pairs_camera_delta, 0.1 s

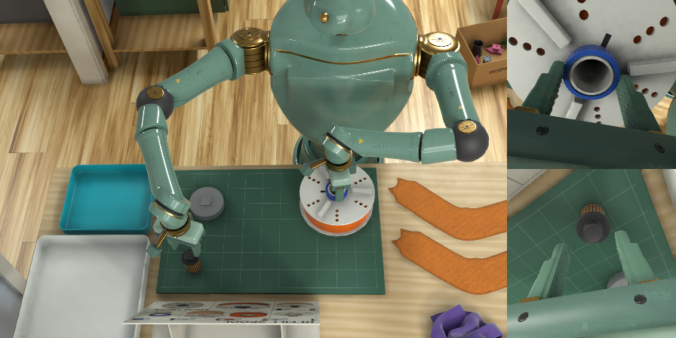R -168 196 1609, 8 54 84, -93 -26 26, 50. L 220 47 1711, 9 54 84, -10 -83 55, 57. Base. Camera 1571, -9 -54 -83

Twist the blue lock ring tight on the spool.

R: position x=+0 y=+0 z=+0 | L: position x=+0 y=+1 z=+0 rotation rx=+0.8 ry=+4.9 rz=+7.5 grip=-7 | base forward=+0 left=+0 turn_left=+0.0
